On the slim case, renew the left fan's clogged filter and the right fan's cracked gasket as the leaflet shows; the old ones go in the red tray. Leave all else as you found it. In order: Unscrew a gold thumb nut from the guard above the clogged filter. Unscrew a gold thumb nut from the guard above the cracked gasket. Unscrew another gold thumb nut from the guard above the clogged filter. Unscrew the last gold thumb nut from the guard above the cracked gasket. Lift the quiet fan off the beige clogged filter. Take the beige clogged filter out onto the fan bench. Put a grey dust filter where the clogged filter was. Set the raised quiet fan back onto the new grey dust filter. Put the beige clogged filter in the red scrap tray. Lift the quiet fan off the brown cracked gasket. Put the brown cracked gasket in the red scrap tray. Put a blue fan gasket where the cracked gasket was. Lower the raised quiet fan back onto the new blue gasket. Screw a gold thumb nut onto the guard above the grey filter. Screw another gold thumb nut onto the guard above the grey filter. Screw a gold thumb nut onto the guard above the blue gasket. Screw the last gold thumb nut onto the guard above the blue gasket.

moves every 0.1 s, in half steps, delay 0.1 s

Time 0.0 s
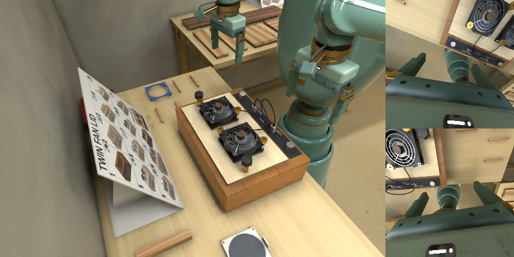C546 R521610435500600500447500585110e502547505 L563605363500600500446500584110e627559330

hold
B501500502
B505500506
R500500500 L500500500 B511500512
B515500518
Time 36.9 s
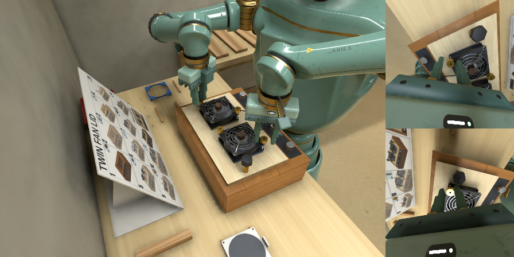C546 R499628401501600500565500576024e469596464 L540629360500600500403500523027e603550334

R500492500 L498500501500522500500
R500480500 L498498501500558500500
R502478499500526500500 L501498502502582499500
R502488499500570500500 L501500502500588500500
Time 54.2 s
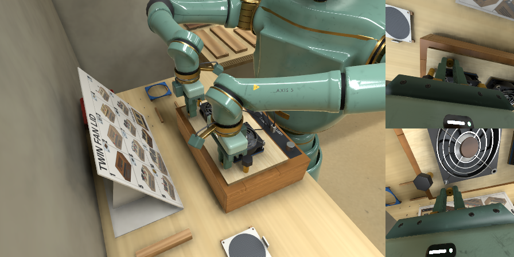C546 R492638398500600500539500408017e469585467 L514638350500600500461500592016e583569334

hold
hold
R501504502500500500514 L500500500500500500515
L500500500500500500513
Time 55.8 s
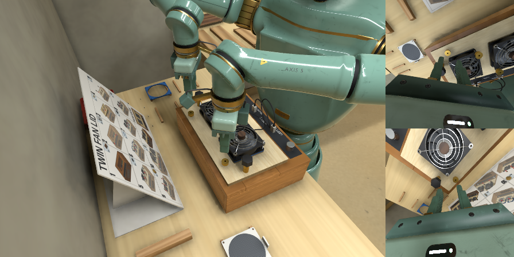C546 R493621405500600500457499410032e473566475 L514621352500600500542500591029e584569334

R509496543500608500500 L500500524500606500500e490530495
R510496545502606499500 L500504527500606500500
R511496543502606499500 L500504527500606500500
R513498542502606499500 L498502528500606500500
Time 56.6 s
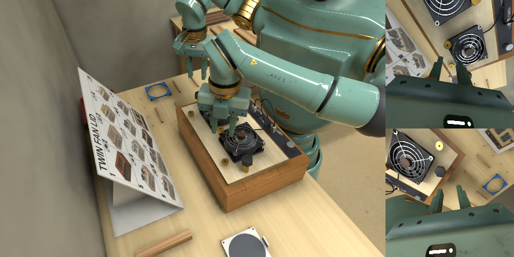C546 R498620424500600500412500547032e479555493 L513622364499600500588500453031e577584334

R507498526500562500500e497512524 L497502527500606500500
R505498512500528500500e498506510 L498502525500606500500
L499502523500598500500e486514512
R500500500502500499500 L497504521500586500500e489500509
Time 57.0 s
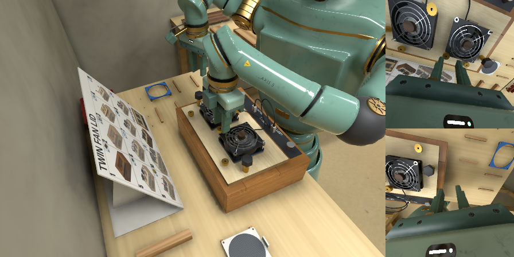C546 R499620427500600500429500570029e479556496 L513623369500600501529501404029e573591337

L498500515500560500500
L501500507500528500500
hold
hold
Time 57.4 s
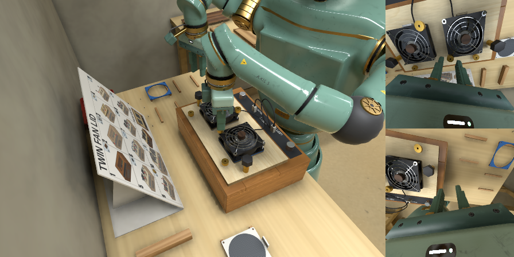C546 R499620427500600500429500570029e479557496 L512623371500600500501500400029e572591338

hold
L500498500
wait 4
L500512500
L502526499
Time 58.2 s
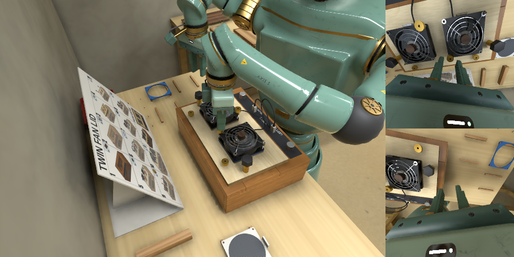C546 R499620427500600500429500570029e479557496 L512623371500600501501501400029e572592338

L503528500
L501524502
L500514500
L500504500498500501471
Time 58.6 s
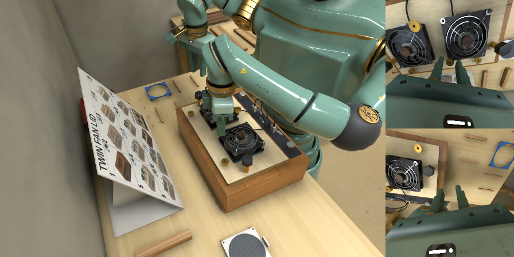C546 R499620427500600500429500570029e479557496 L512629371500600501501501400029e573596337

hold
hold
hold
L501498502500492500500
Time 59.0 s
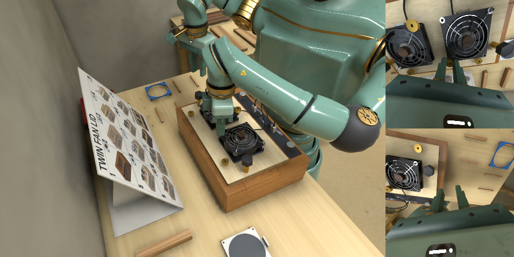C546 R499620427500600500429500570029e479557496 L512629371499600500501500400016e573596337

L501498502500454500500
L503498500500414500500
L504500502502396499500
L503500503502392499500
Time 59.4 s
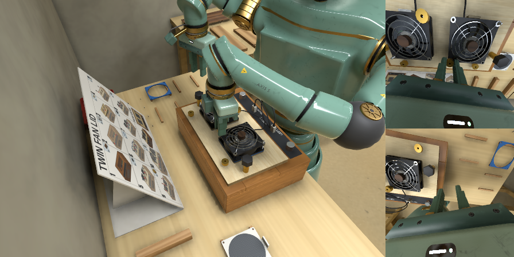C546 R499620427500600500429500570029e479557496 L512629371499600500543500410016e574590336

L503500503502392499500e507462499
L503500503502392499500
L503500503500390500500
L503500503500392500500
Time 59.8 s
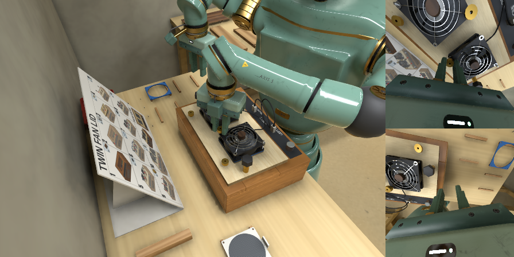C546 R499620427500600500428500570029e479557496 L512629371499600500596501470016e576581336

L501500502502392499500
L501500502502392499500
L500498503500394500500
L500498503500394500500
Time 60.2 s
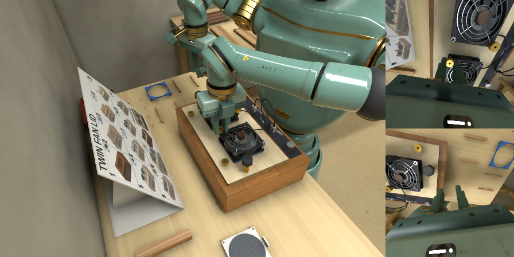C546 R499620427500600500429500570029e479557496 L512629371500600500587500550016e577572338

L500498503500394500500
L500498503500394500500
L500498503500392500500
L500500503500392500500
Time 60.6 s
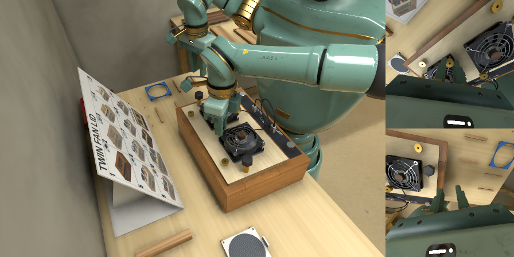C546 R499620427500600500428500570029e479557496 L512629371500600500523500597016e578563342

L498500501500392500500
L498498501500394500500e502476517
L498500501498392501500e501490507
L500500500498394501500e501496502
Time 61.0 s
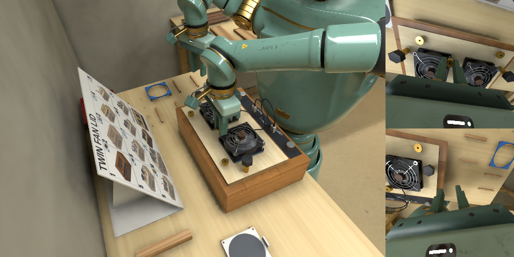C546 R499620427500600500429500570029e479557496 L512629371500600500444500583016e578558346

L500498500500394500500e502500499
L500498500500400500500e500500500
L500498500500438500500
L500498500498480501500
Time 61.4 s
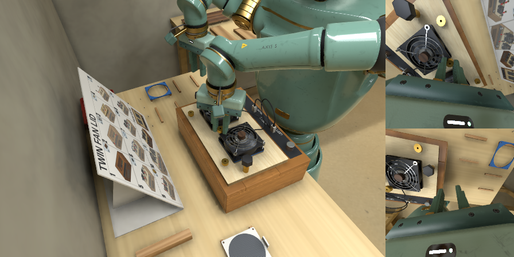C546 R499620427500600500429500570029e479557496 L512629371500600500403500523016e578557346

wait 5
L499496498
hold
hold
L500496497500500500514
L500496497500500500511
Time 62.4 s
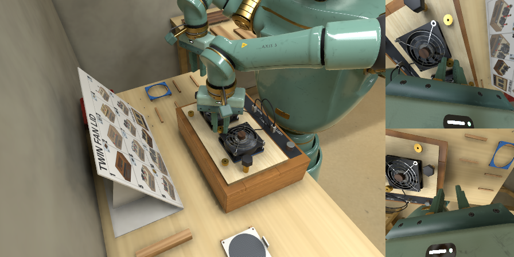C546 R499620427500600500429500570029e479557496 L512629371500600500402500519019e578557346

L500498500
R501500502
L501500502500526500500
L501500502500570500500
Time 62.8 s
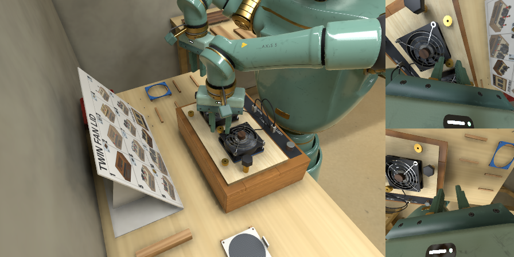C546 R499620427500600500428500570029e479557496 L512629371500600500402500522027e578558346

L502502499500600500500
L502502499500610500500
L501500502500610500500
L501500502500610500500
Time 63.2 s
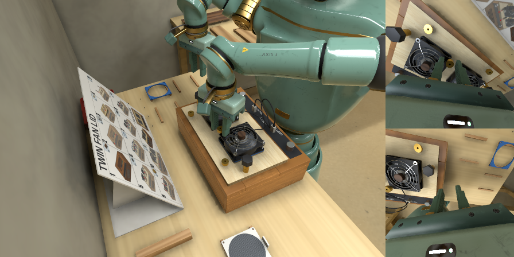C546 R499620427500600500428500570029e479557496 L512629371500600500443500582027e577567340

L501500502500610500500
L501500502500610500500
L502500499498610501500
L503500500498612501500
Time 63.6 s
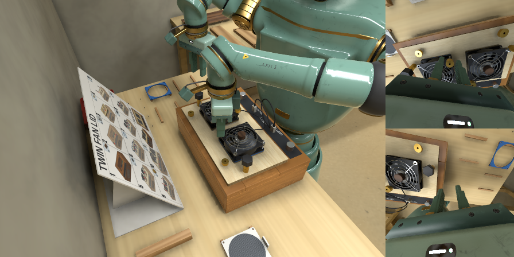C546 R499620427500600500429500570029e479557496 L512629371500600500524500597027e577576337

L501500502499610498500
L500500503499608498500
L500500500500610500500e490548498
L502500499500610500500
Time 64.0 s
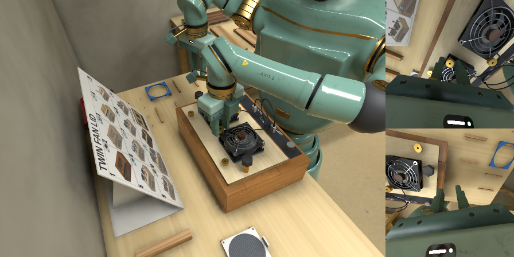C546 R499620427500600500429500570029e479557496 L512629371500600500589500546027e575586336

L502500499498610501500
L501498502498610501500
L500498503499610498500e488542511
L498498501499610498500e494528508
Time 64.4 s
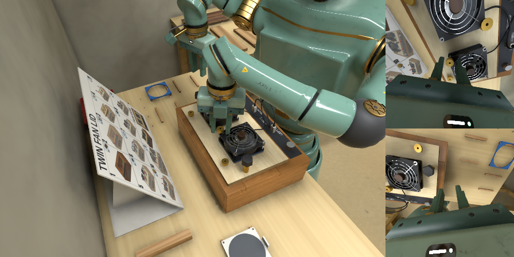C546 R499620427500600500429500570029e479557496 L512629371499600500594501465027e573595337

L498500501500610500500e495510504
L501500502500610500500e500502500
L501500502500610500500e500502500
L500498500498610501500e500500500
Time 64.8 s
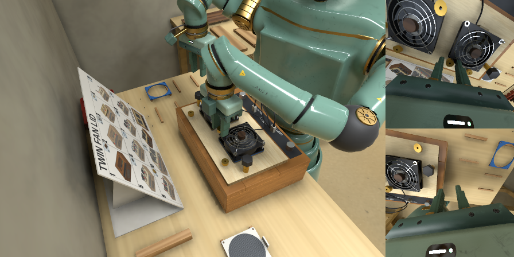C546 R499620427500600500428500570029e479557496 L512629371500600500535500406027e572596337

L500500500500610500500e500502500
L502500499500610500500e502500499
L500500500500610500500e502500499
L501498502500612500500
